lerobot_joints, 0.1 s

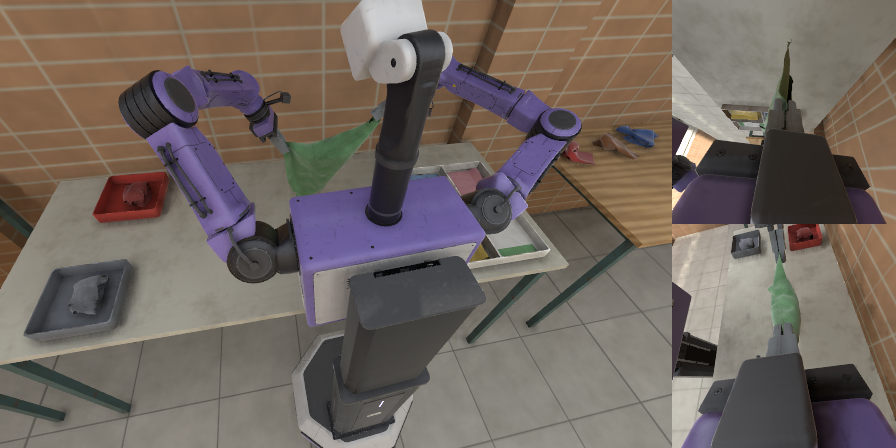R joints 126 61 65 100 -2 -75 -43, 497 -144 1177, 1 83 -55, 100 -1 0, 2. L joints 152 23 21 99 15 -68 111, 507 142 1088, -2 -44 -90, 99 -14 5, 6. Torso joints 754. Base. Camera -306 190 1667, 63 -17 -76, -23 -97 3
{"right_j1.pos": 126.2, "right_j2.pos": 61.4, "right_j3.pos": 65.2, "right_j4.pos": 99.8, "right_j5.pos": -2.5, "right_j6.pos": -75.1, "right_j7.pos": -43.0, "right_grip.pos": 2, "left_j1.pos": 152.3, "left_j2.pos": 23.1, "left_j3.pos": 20.7, "left_j4.pos": 98.5, "left_j5.pos": 14.6, "left_j6.pos": -67.5, "left_j7.pos": 110.6, "left_grip.pos": 7, "t1.pos": 754.0, "forward.pos": 0.0, "left.pos": 0.0, "turn_left.pos": 0.0}

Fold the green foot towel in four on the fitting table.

{"right_j1.pos": 121.9, "right_j2.pos": 60.9, "right_j3.pos": 64.7, "right_j4.pos": 96.5, "right_j5.pos": -1.8, "right_j6.pos": -74.4, "right_j7.pos": -48.5, "right_grip.pos": 0, "left_j1.pos": 152.6, "left_j2.pos": 19.5, "left_j3.pos": 20.0, "left_j4.pos": 94.8, "left_j5.pos": 13.0, "left_j6.pos": -69.0, "left_j7.pos": 114.1, "left_grip.pos": 8, "t1.pos": 754.6, "forward.pos": 0.2, "left.pos": 0.0, "turn_left.pos": 0.0}
